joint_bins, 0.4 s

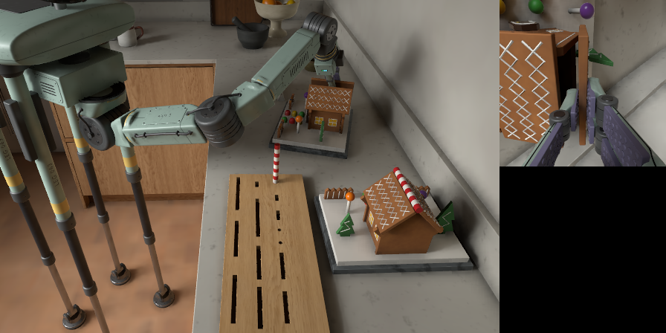R joints -3 102 -68 72 -78 79 -114, 671 509 171, 0 59 -81, -24 79 57, 8. Torso joints 620. Base. Camera 1064 -609 682, -43 69 -59, 85 53 0

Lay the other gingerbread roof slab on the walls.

128 127 127 130 127 127 129 17 128 128 128 128
